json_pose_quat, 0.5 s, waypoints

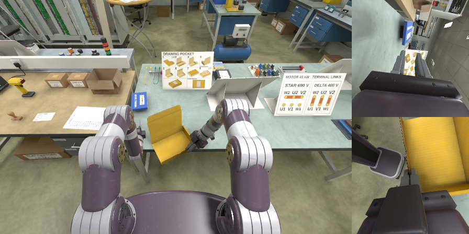R 431 -77 33, -24 56 -80, 88 46 6, 7. L 565 229 109, 97 13 -19, 18 3 98, 28. Base. Head 0 50. Camera 20 0 828, 64 0 -77, 0 -100 0
{"right": {"position": [0.431, -0.077, 0.033], "rotation": [0.259, -0.482, -0.816, -0.187], "gripper": 0.007}, "left": {"position": [0.565, 0.229, 0.109], "rotation": [0.421, 0.508, 0.579, 0.479], "gripper": 0.028}, "base": [0.000, 0.000, 0.000], "head": [-0.002, 0.873]}

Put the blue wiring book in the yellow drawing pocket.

{"right": {"position": [0.457, -0.111, 0.033], "rotation": [0.274, -0.415, -0.851, -0.166], "gripper": 0.000}, "left": {"position": [0.675, 0.249, 0.089], "rotation": [0.416, 0.505, 0.584, 0.481], "gripper": 0.042}, "head": [0.000, 0.873]}
